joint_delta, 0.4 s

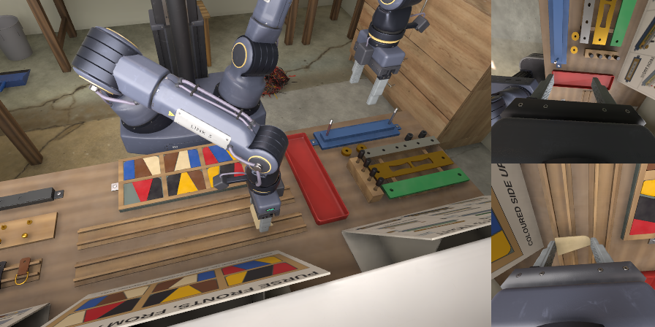R joints -23 61 21 69 -37 70 -35, 503 93 44, 0 0 -100, -100 0 0, 68. L joints 17 -4 1 96 -19 82 -105, 339 392 232, 0 0 -100, 100 0 0, 75. Torso joints 381. Camera 847 -46 674, -61 18 -77, 26 97 2

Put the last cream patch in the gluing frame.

R569388509685491434512497 L500500500498500502500500 T499
